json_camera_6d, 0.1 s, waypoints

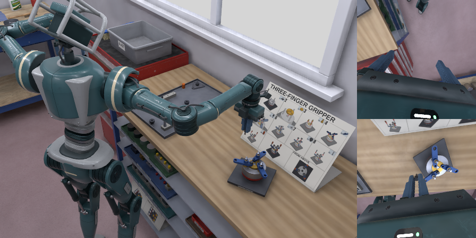R 274 38 1321, 0 80 60, 67 44 -59, 11. L -545 -318 1662, 1 80 60, -100 5 -5, 110. Base. Camera 1023, -1 -80 -60
{"right": {"position": [0.274, 0.038, 1.321], "rotation": [0.740, -0.407, 0.536, 0.673, 0.443, -0.592], "gripper": 0.011}, "left": {"position": [-0.545, -0.318, 1.662], "rotation": [0.072, 0.598, -0.798, -0.997, 0.052, -0.051], "gripper": 0.110}, "base": [0.000, 0.000, 0.000]}

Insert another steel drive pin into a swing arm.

{"right": {"position": [0.297, 0.067, 1.292], "rotation": [0.743, -0.403, 0.534, 0.669, 0.438, -0.600], "gripper": 0.000}, "left": {"position": [-0.545, -0.317, 1.663], "rotation": [0.072, 0.599, -0.798, -0.997, 0.052, -0.051], "gripper": 0.110}, "base": [0.000, 0.000, 0.000]}
